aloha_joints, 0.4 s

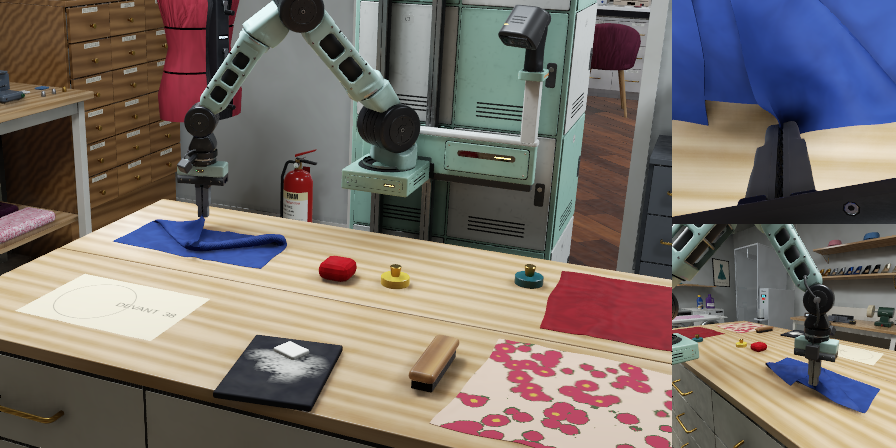R joints 37 35 -18 114 19 33 97, 507 -477 45, 0 0 -100, 26 -97 0, 2. Torso joints 698. Camera 2324 608 724, -88 -36 -32, -39 92 3
[0.643, 0.610, -0.318, 1.992, 0.333, 0.585, 1.696, 0.02, 0.698]

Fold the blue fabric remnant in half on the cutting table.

[0.636, 0.605, -0.326, 1.975, 0.326, 0.607, 1.704, 0.00, 0.698]
